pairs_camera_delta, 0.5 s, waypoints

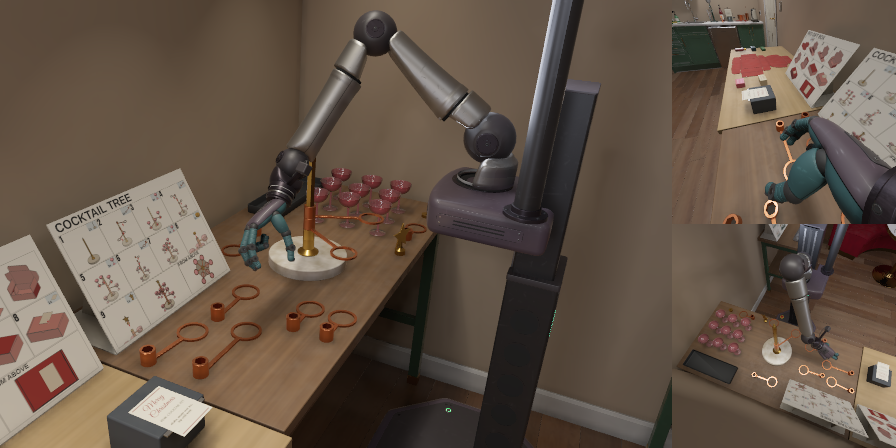R -136 77 1266, 26 96 -11, -85 18 -50, 67, tips 15 6 124, 24 88 125, 7 88 125, -10 41 66, -22 40 59. Base. Camera 775, 6 -91 -41

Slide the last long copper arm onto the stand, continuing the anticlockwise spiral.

position x=-123 y=+111 z=-117 rotation rx=+0.4 ry=-6.4 rz=-2.4 thumb thumb_x=+0 thumb_y=+0 thumb_z=+0 index index_x=+0 index_y=+1 index_z=+0 middle middle_x=+0 middle_y=+0 middle_z=+0 ring ring_x=+0 ring_y=+0 ring_z=+0 little little_x=+0 little_y=+0 little_z=+0 | base forward=+0 left=+0 turn_left=+0.0
